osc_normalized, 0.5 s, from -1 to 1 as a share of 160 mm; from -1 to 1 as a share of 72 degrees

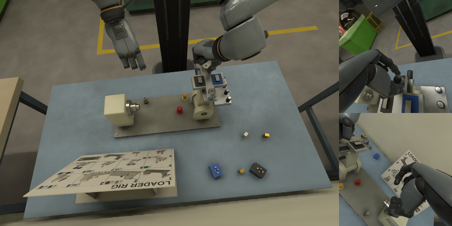R 500 -171 318, 0 0 -100, 97 26 0, 17, tips 17 23 107, 26 69 109, 6 44 75, -13 40 66. L 510 62 277, 0 -1 -100, 85 53 0, 12, tips 18 -26 124, 25 -65 126, 6 -45 63, -14 -43 57. Base. Camera 881 -75 752, -40 -1 -92, 10 99 -5

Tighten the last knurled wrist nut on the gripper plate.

[0.000, 0.000, 0.000, 0.000, 0.000, 0.000, 0.66, 0.000, 0.000, 0.000, 0.000, 0.000, 0.000, 0.000, 0.000, 0.000, 0.000, 0.000, 0.000, 0.011, -0.001, 0.000, 0.003, 0.006, 0.485, 0.54, -0.006, 0.031, -0.001, 0.007, -0.048, -0.006, 0.000, 0.004, 0.049, 0.000, 0.010, 0.040, 0.000, 0.000, 0.000]
